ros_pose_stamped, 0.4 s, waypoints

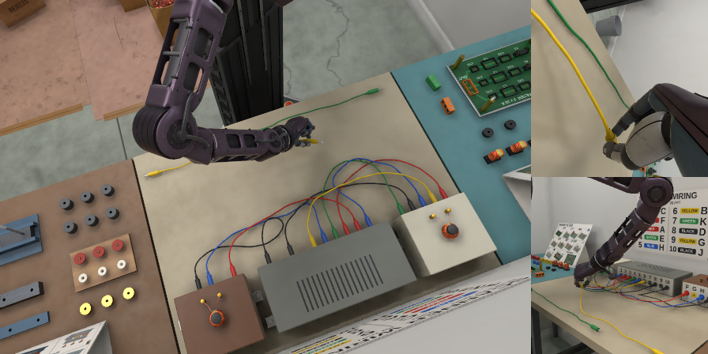R 282 -141 58, 49 37 -79, -59 80 0, 2, tips 13 29 104, 13 50 105, 6 37 56, -9 35 50, -18 34 46. Base. Camera 544 -514 965, -28 23 -93, 72 69 -5
pose: {position: {x: 0.2817, y: -0.1405, z: 0.0583}, orientation: {x: -0.296, y: 0.899, z: 0.103, w: 0.306}}
gripper: {position: 0.0020}
thumb: {thumb_x: 0.0130, thumb_y: 0.0292, thumb_z: 0.1039}
index: {index_x: 0.0131, index_y: 0.0502, index_z: 0.1049}
middle: {middle_x: 0.0056, middle_y: 0.0374, middle_z: 0.0562}
ring: {ring_x: -0.0085, ring_y: 0.0345, ring_z: 0.0502}
little: {little_x: -0.0183, little_y: 0.0335, little_z: 0.0455}
base: {forward: 0.0000, left: 0.0000, turn_left: 0.000}

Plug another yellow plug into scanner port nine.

pose: {position: {x: 0.3235, y: -0.2652, z: 0.0612}, orientation: {x: -0.068, y: 0.944, z: 0.024, w: 0.323}}
gripper: {position: 0.0000}
thumb: {thumb_x: 0.0137, thumb_y: 0.0318, thumb_z: 0.1035}
index: {index_x: 0.0132, index_y: 0.0467, index_z: 0.1039}
middle: {middle_x: 0.0056, middle_y: 0.0375, middle_z: 0.0558}
ring: {ring_x: -0.0086, ring_y: 0.0349, ring_z: 0.0498}
little: {little_x: -0.0178, little_y: 0.0337, little_z: 0.0452}
